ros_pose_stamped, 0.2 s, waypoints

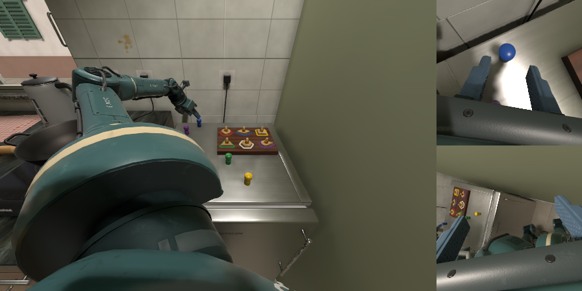R 187 -237 580, 60 31 -74, -2 -92 -40, 110. L 337 779 86, 54 21 -82, 37 -93 0, 46. Base. Head 60 38. Camera 72 75 469, 39 68 -62, 87 -50 0
right_pose: {position: {x: 0.1871, y: -0.2370, z: 0.5796}, orientation: {x: -0.929, y: 0.074, z: -0.308, w: 0.189}}
right_gripper: {position: 0.1100}
left_pose: {position: {x: 0.3366, y: 0.7791, z: 0.0861}, orientation: {x: -0.935, y: -0.182, z: -0.299, w: 0.055}}
left_gripper: {position: 0.0463}
base: {forward: 0.0000, left: 0.0000, turn_left: 0.000}
head: {pan: 1.048, tilt: 0.664}

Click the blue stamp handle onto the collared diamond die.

right_pose: {position: {x: 0.1872, y: -0.2371, z: 0.5796}, orientation: {x: -0.930, y: 0.074, z: -0.308, w: 0.189}}
left_pose: {position: {x: 0.3387, y: 0.7827, z: 0.0834}, orientation: {x: -0.934, y: -0.186, z: -0.299, w: 0.062}}
base: {forward: -0.0001, left: -0.0001, turn_left: 0.000}
